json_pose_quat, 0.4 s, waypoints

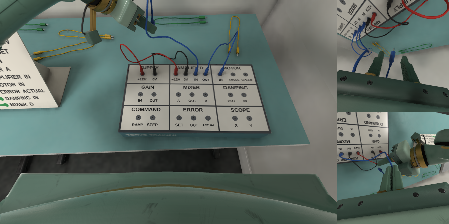R 523 34 350, -9 45 -89, -23 86 46, 3. L 561 60 227, 41 -51 -75, 77 64 0, 40. Base. Head 0 66. Camera 179 0 499, 40 0 -91, 0 -100 0
{"right": {"position": [0.523, 0.034, 0.350], "rotation": [0.019, 0.123, -0.964, -0.234], "gripper": 0.003}, "left": {"position": [0.561, 0.060, 0.227], "rotation": [0.316, 0.399, 0.847, -0.151], "gripper": 0.040}, "base": [0.000, 0.000, 0.000], "head": [0.001, 1.154]}

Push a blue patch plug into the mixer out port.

{"right": {"gripper": 0.000}, "left": {"position": [0.570, 0.050, 0.219], "rotation": [0.319, 0.398, 0.846, -0.152]}}
